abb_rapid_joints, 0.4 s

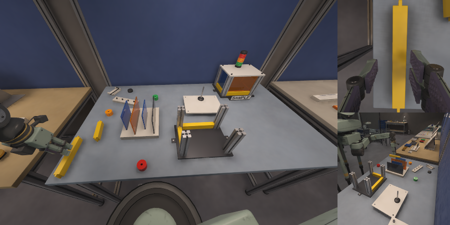R joints -105 97 76 108 78 91 6, 565 351 68, 17 -4 -98, -18 -98 0, 44. Torso joints 618. Base. Camera 235 -22 500, 69 -19 -70, -27 -96 0
MoveAbsJ [-104.6,96.6,76.3,107.6,78.2,91.0,5.5], vmax, fine, tool0;
g_MoveTo 43.7;
Set_torso [617.8];
Set_base [0.0,0.0,0.0];

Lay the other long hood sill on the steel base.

MoveAbsJ [-104.5,95.7,77.7,109.0,79.6,89.7,4.5], vmax, fine, tool0;
Set_base [0.0,0.1,0.0];
